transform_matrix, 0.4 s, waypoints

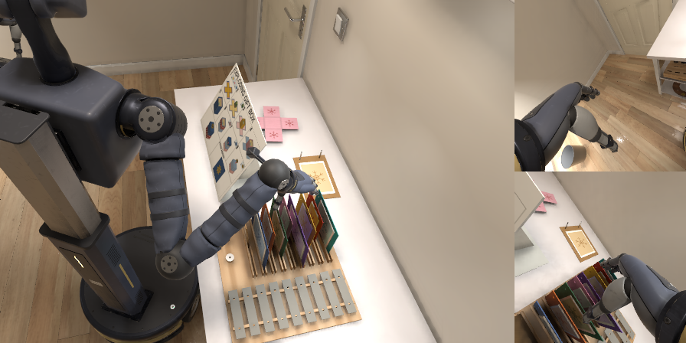R 131 -570 192, 0 0 -100, 83 -56 0, 96, tips 15 -12 123, 21 106 124, 4 106 125, -13 107 122, -28 104 102. L 320 374 342, 0 0 -100, -100 0 0, 96, tips 15 12 123, 21 -106 124, 4 -106 125, -13 -107 122, -28 -104 102. Base. Camera -454 -590 1002, 61 13 -78, 29 -96 6
right matrix: 0.560 0.829 -0.005 0.131 0.829 -0.560 0.000 -0.570 -0.003 -0.004 -1.000 0.192; gripper: 0.096; thumb: 0.015 -0.012 0.123; index: 0.021 0.106 0.124; middle: 0.004 0.106 0.125; ring: -0.013 0.107 0.122; little: -0.028 0.104 0.102
left matrix: 0.000 -1.000 -0.004 0.320 -1.000 0.000 0.001 0.374 -0.001 0.004 -1.000 0.342; gripper: 0.096; thumb: 0.015 0.012 0.123; index: 0.021 -0.106 0.124; middle: 0.004 -0.106 0.125; ring: -0.013 -0.107 0.122; little: -0.028 -0.104 0.102
base: 0.000 0.000 0.000

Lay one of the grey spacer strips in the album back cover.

right matrix: 0.560 0.829 -0.002 0.128 0.829 -0.560 0.000 -0.569 -0.001 -0.001 -1.000 0.193
left matrix: 0.000 -1.000 0.000 0.317 -1.000 0.000 0.000 0.373 0.000 0.000 -1.000 0.343
base: 0.005 0.000 -0.040
